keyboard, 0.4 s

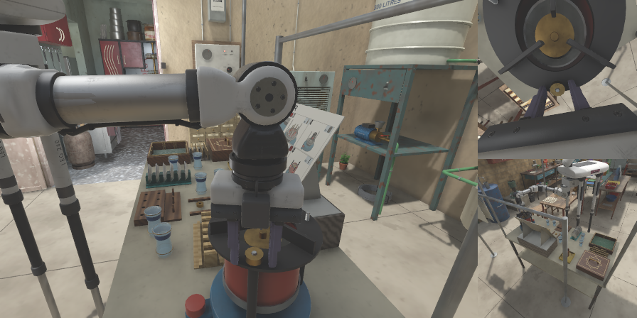R 25 248 272, 0 100 0, 100 0 -9, 42. Base. Camera 471, 1 35 94, 100 -2 0

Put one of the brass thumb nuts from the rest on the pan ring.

> f1 w1
